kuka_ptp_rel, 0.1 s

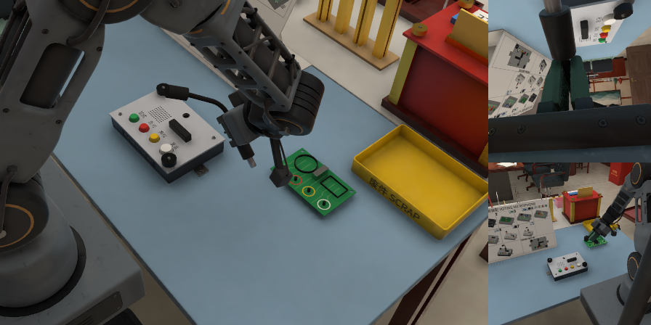R joints 17 25 119 47 60 38, 436 8 143, 1 67 -75, -100 -1 -2, 7. Torso joints 505. Base. Camera 10 -482 787, 45 48 -75, 76 -65 4

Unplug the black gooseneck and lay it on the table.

PTP_REL {A1 0.39, A2 -1.15, A3 0.00, A4 -5.59, A5 -2.83, A6 3.52}
GRIP(0.0)
